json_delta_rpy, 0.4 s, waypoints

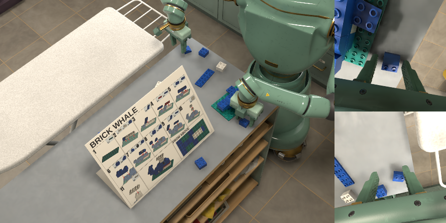R 365 -331 919, 0 0 -100, -27 -96 0, 48. L 515 48 863, -1 1 -100, 9 100 1, 48. Base. Camera 1298 337 2179, -42 -36 -83, -54 84 -8

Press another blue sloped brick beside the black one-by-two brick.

{"right": {"position": {"x": -0.2, "y": -0.1, "z": 0.0}}, "left": {"position": {"x": -0.3, "y": 0.5, "z": -1.9}, "rotation": {"roll": 0.0, "pitch": 0.0, "yaw": 0.5}, "grip": 0.08}, "base": {"forward": 0.0, "left": -0.1, "turn_left": 0.0}}
